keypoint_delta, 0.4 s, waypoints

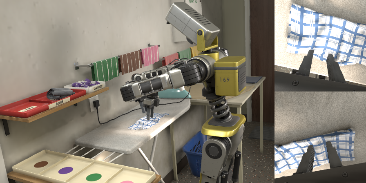R -9 582 1876, 15 98 -9, 49 1 87, 28. L 16 580 1738, -17 98 10, 49 -1 87, 31. Base. Camera 1513, -2 24 97, 99 10 0

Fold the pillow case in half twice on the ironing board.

R472511453505499493508499501 L553516535495497513487498495 B500500500
